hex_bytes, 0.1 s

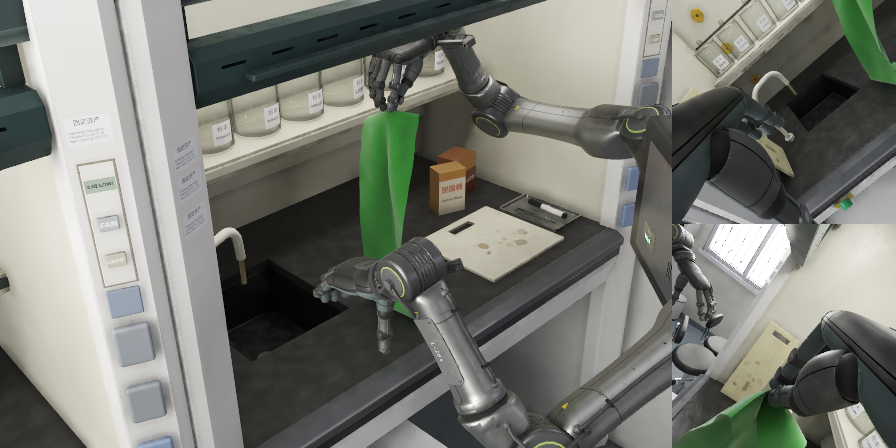R 87 578 1594, -32 88 -34, -61 -47 -64, 0, tips 18 45 150, 24 60 149, 4 59 150, -15 58 145, -33 60 130. L 7 773 1095, -14 97 20, 50 25 -83, 114, tips 18 13 147, 25 -124 148, 5 -125 149, -15 -125 145, -33 -123 122. Camera 1117, -2 47 88, 100 5 0

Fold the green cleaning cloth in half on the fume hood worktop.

800800800800800800FFF800800800800800800800800800800800800800800800800800800800800800000800800800800800800800800800800800800800800800
